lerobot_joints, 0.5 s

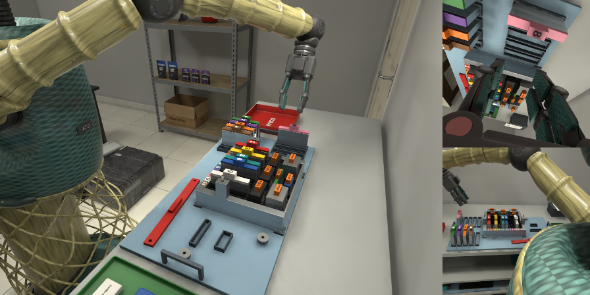R joints 123 -21 41 52 -40 -100 149, 793 208 1057, -11 -48 -87, 98 -20 -2, 43. Torso joints 581. Base. Camera 784 -605 1372, -22 83 -51, 97 25 -1
{"j1.pos": 122.6, "j2.pos": -20.7, "j3.pos": 41.3, "j4.pos": 51.6, "j5.pos": -40.0, "j6.pos": -99.6, "j7.pos": 149.1, "grip.pos": 38, "t1.pos": 580.6, "forward.pos": 0.0, "left.pos": 0.0, "turn_left.pos": 0.0}

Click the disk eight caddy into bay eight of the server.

{"j1.pos": 115.5, "j2.pos": -23.1, "j3.pos": 42.0, "j4.pos": 45.3, "j5.pos": -44.8, "j6.pos": -99.6, "j7.pos": 149.9, "grip.pos": 38, "t1.pos": 580.9, "forward.pos": 0.0, "left.pos": 0.0, "turn_left.pos": 0.0}
